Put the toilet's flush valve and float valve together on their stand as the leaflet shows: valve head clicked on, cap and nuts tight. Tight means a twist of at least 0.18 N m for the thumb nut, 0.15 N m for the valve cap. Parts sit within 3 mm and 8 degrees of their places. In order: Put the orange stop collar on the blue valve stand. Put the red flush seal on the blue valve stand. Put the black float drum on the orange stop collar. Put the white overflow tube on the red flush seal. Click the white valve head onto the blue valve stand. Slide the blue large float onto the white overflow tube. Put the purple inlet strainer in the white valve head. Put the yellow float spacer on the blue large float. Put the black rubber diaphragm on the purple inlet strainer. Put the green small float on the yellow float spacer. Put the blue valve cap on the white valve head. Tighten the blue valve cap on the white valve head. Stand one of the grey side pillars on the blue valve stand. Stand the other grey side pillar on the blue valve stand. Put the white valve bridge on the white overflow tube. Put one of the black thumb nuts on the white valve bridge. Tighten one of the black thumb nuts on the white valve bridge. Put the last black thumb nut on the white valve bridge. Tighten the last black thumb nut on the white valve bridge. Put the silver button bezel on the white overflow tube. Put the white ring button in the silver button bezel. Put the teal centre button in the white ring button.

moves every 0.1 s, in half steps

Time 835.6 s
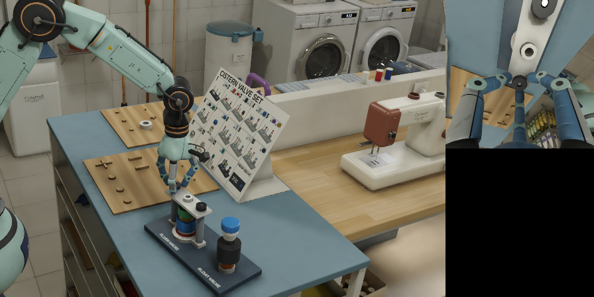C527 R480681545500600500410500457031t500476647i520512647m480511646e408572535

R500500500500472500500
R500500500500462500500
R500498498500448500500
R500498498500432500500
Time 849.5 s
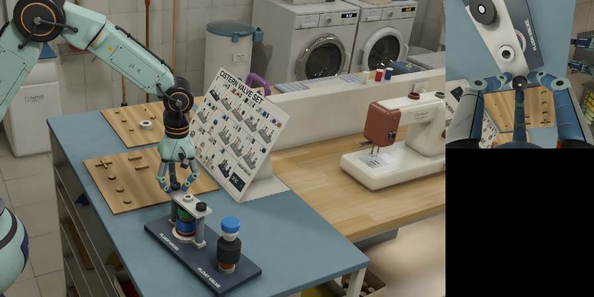C527 R480681545500600500402500521031t500477647i521512647m479512647e408572535

hold
Rt500506499i495497499m506497499
Rt500501500i495497500m502499499
R500500500t500505498i495497498m507496497
Rt500509496i491495495m512493494
Ri490494494m513492493
Rt500509496
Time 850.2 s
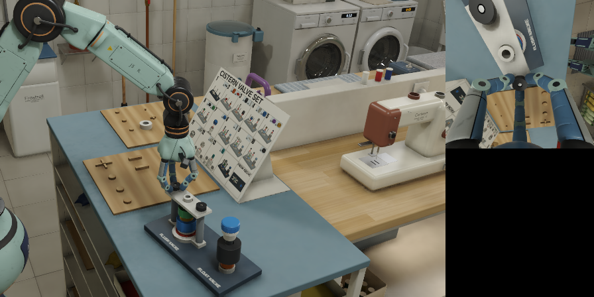C527 R480681545500600500402500521022t500482647i516509647m483510647e408572535

Rm512493494
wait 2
R500498500500504500500
R500500500500514500500
R500500500500528500500
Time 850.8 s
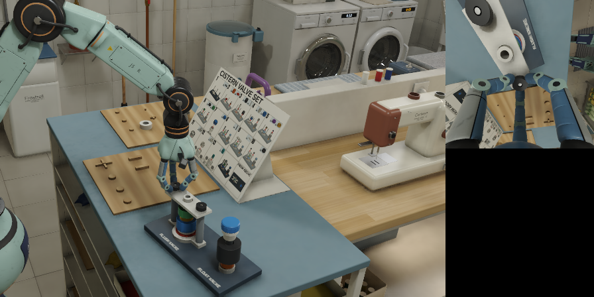C527 R480681545501600500404500528022t500482647i517509647m483510647e408572535

R500500498500540500500
R500502498500554500500
R500502500500568500500i489495495m511491494
R500502500500580502500t500509496i488494494m512490494
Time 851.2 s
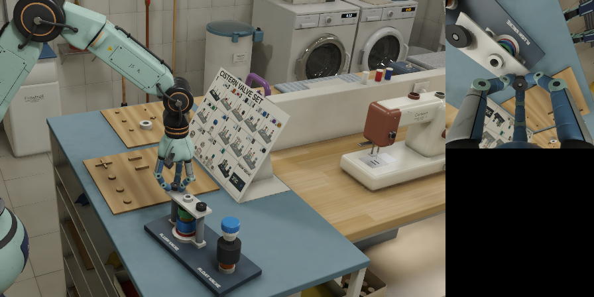C527 R480681545501600500425500567022t500482647i517509647m483510647e408572535

R500502500500592502500t500511495i486494493m513490493
R500502500500600500500t500512495i485493493m515489492
R500502500500600500500
R500502500500602500500
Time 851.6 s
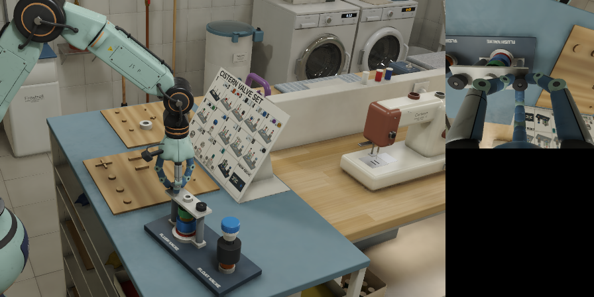C527 R480681546500600500489500599021t500482647i516509646m483510647e408572535

R500500500500604500500
R500502500500604500500
R500502500500600500500
R500500500500600500500
